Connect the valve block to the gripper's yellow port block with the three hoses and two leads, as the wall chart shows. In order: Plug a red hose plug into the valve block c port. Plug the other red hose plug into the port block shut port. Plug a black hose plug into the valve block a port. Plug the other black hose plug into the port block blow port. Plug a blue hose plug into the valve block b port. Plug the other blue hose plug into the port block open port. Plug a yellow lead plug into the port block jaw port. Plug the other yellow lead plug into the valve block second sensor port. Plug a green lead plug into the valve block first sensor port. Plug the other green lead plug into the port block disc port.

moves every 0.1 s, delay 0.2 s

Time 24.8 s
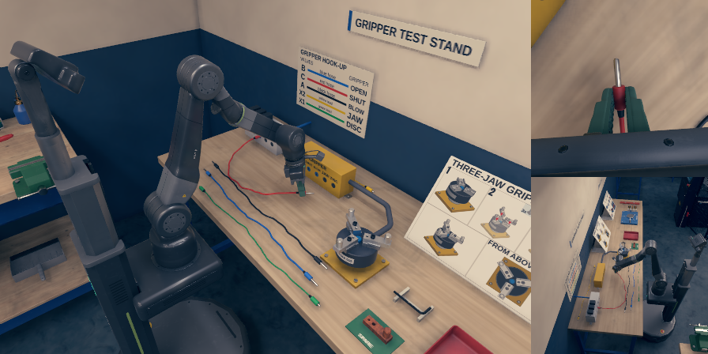C536 R529712520520598499495500400013e453593496

R493499522501484500500
R494499522500485500500
R495500523500485500500
R496501523501484500500
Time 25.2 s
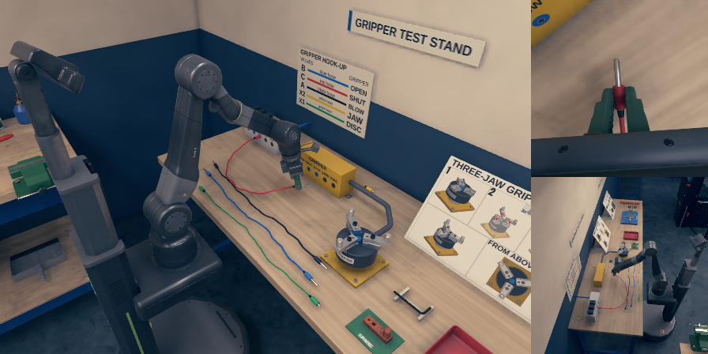C536 R526712530520598504519500402013e452593498

R497501523501484500500
R501502523500485500500
R504503524500485500500
R504503522500486500500
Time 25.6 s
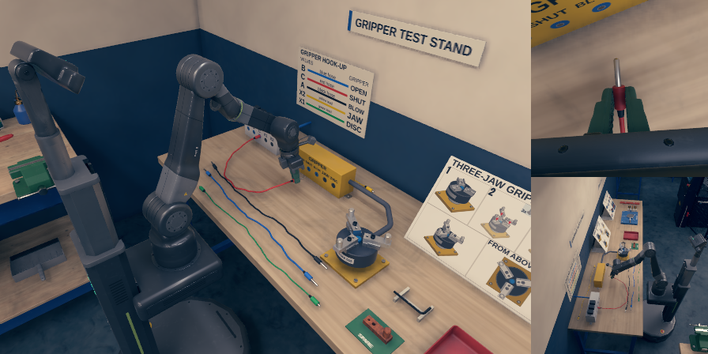C536 R525713541519598509542500409013e453595502

R503502518501489500500
R502501513501492500500
R501500509500494500500
hold
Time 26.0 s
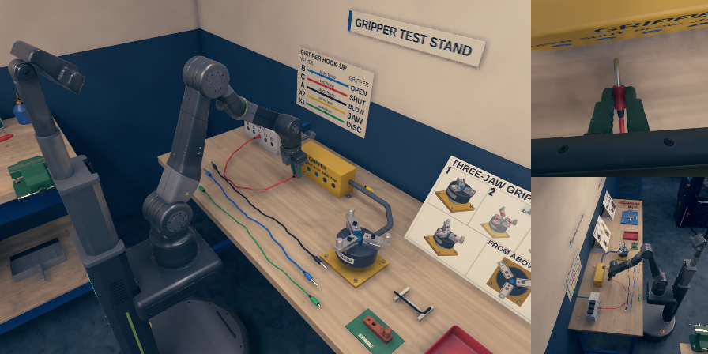C536 R527714549517598512557500418013e456597507

hold
hold
hold
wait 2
R500499499
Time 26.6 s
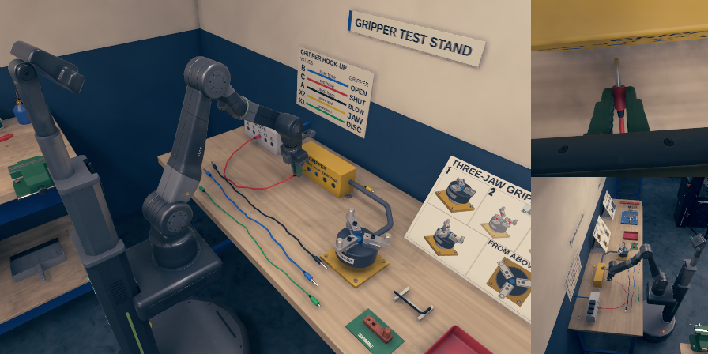C536 R527714551516598512559500420013e456598507

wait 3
R502499500
R504499502499499501500
R505499503
R506499504
